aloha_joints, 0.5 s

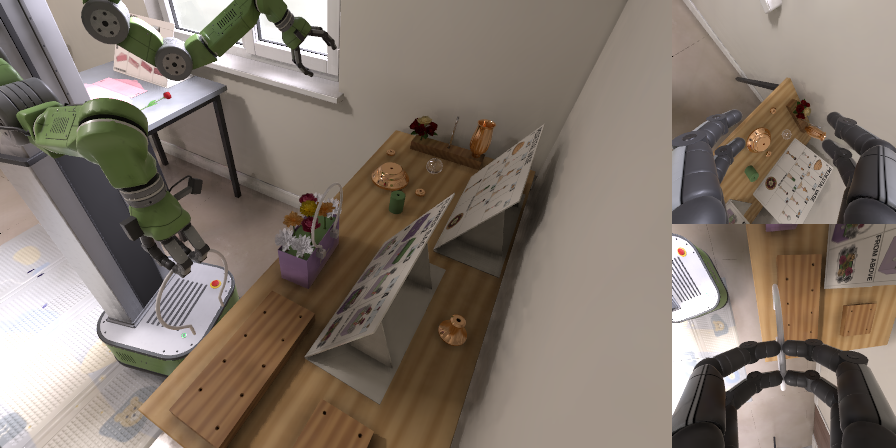R joints 20 -21 81 47 43 -122 41, 502 -314 1032, 15 -6 -99, 94 -31 16, 1, tips 18 -10 130, 18 6 131, -18 7 131, -18 -9 131. L joints 34 -16 54 87 147 98 -27, 511 536 1100, 53 41 -74, 58 47 67, 95, tips 18 56 147, 18 -55 147, -18 -55 147, -18 56 147. Torso joints 838. Base. Camera 851 -643 1535, -16 70 -70, 97 24 2
[0.594, -0.283, 0.939, 1.517, 2.560, 1.707, -0.465, 0.75, 0.018, 0.056, 0.147, 0.018, -0.055, 0.147, -0.018, -0.055, 0.147, -0.018, 0.056, 0.147, 0.348, -0.364, 1.407, 0.824, 0.755, -2.121, 0.712, 0.01, 0.018, -0.010, 0.130, 0.018, 0.006, 0.131, -0.018, 0.007, 0.131, -0.018, -0.009, 0.131, 0.838, 0.000, 0.000, 0.000]

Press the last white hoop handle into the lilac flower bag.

[0.593, -0.303, 0.976, 1.490, 2.565, 1.693, -0.458, 0.76, 0.018, 0.056, 0.147, 0.018, -0.056, 0.147, -0.018, -0.055, 0.147, -0.018, 0.056, 0.147, 0.056, -0.526, 1.442, 0.990, 0.774, -2.188, 0.929, 0.00, 0.018, -0.002, 0.125, 0.018, -0.006, 0.123, -0.018, -0.007, 0.122, -0.018, 0.006, 0.121, 0.838, 0.000, 0.000, 0.000]
